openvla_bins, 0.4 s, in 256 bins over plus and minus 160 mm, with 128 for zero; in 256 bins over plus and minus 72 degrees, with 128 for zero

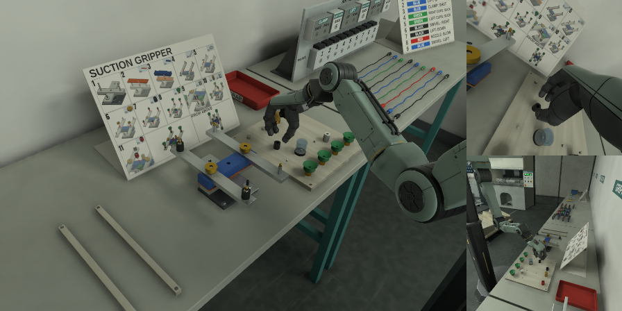R 135 -65 1074, -8 77 63, -65 -52 55, 29, tips 19 32 148, 30 80 150, 8 80 150, -13 49 80. Base. Camera 669, 6 -78 -62

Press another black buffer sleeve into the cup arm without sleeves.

129 134 136 128 128 128 64 128 128 128 128 128 128 128 128 128 128 128 128 128 128 128
